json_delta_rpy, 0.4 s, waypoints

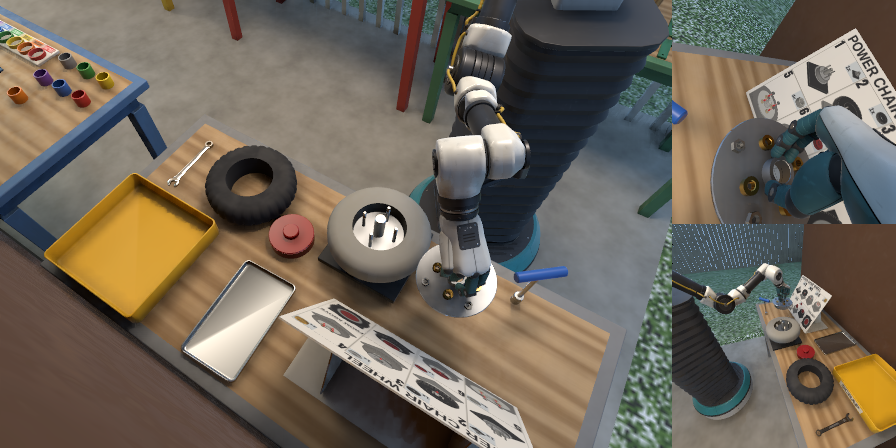R 605 -313 193, 0 0 -100, 97 24 0, 25, tips 15 26 124, 25 64 125, 6 69 126, -10 43 55, -21 42 51. Base. Camera 921 -519 887, -51 -3 -86, -3 100 -1

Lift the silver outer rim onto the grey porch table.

{"arm": {"position": {"x": 12.6, "y": 11.3, "z": -65.5}, "rotation": {"roll": -0.1, "pitch": -0.2, "yaw": 0.0}, "grip": 0.10, "thumb": {"thumb_x": 2.0, "thumb_y": 25.5, "thumb_z": -8.8}, "index": {"index_x": -2.2, "index_y": -9.7, "index_z": -2.9}, "middle": {"middle_x": 0.0, "middle_y": -16.4, "middle_z": -6.7}, "ring": {"ring_x": -0.9, "ring_y": -0.2, "ring_z": 0.2}, "little": {"little_x": 0.2, "little_y": -0.2, "little_z": 0.3}}, "base": {"forward": 0.1, "left": 0.0, "turn_left": 0.0}}
